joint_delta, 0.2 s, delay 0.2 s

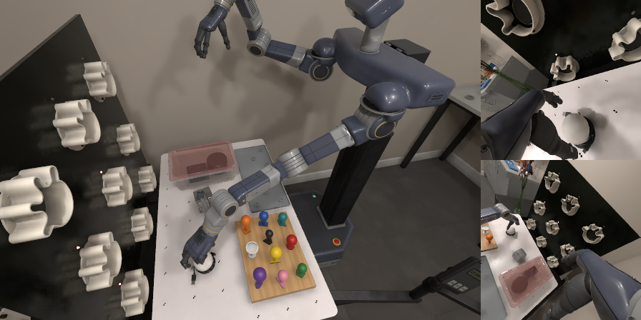R joints 23 110 -35 56 73 -110 3, 552 -150 571, 0 0 -100, 85 52 0, 96, tips 15 -12 123, 21 106 124, 4 106 125, -13 107 122, -28 104 102. L joints 1 61 43 39 -39 -55 4, 709 391 98, 0 0 -100, -86 -50 0, 88, tips 15 5 125, 24 -98 126, 7 -98 125, -10 -41 66, -22 -39 59. Torso joints 617. Base. Camera 605 750 881, -10 -70 -70, -99 17 -3

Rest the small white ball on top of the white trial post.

R500500500499500500500500t500500500 L510485497468500538516499t500499500i500501500m500501500r500500500l500500500 B500500500
